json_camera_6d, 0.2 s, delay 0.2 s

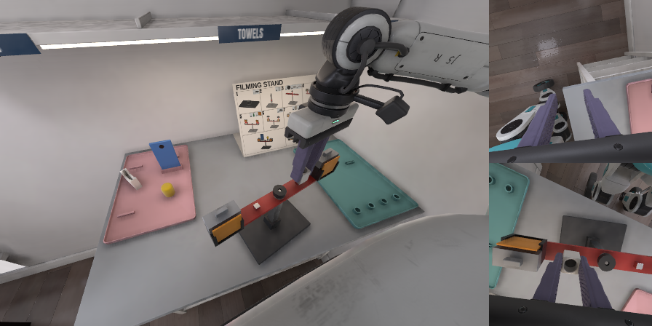R 138 24 395, 0 70 71, -84 38 -38, 27. L -405 225 203, 0 71 71, -25 -69 68, 45. Base. Head -25 45. Camera 1359, 0 -71 -71
{"right": {"position": [0.138, 0.024, 0.395], "rotation": [0.542, 0.599, -0.590, -0.841, 0.384, -0.382], "gripper": 0.027}, "left": {"position": [-0.405, 0.225, 0.203], "rotation": [-0.969, 0.175, -0.172, -0.245, -0.687, 0.684], "gripper": 0.045}, "base": [0.000, 0.000, 0.000], "head": [-0.435, 0.786]}

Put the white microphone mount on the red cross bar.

{"right": {"position": [0.138, 0.026, 0.395], "rotation": [0.542, 0.599, -0.590, -0.841, 0.383, -0.383], "gripper": 0.000}, "left": {"position": [-0.406, 0.226, 0.203], "rotation": [-0.969, 0.175, -0.172, -0.245, -0.687, 0.684], "gripper": 0.045}, "base": [0.000, 0.000, 0.000], "head": [-0.434, 0.786]}
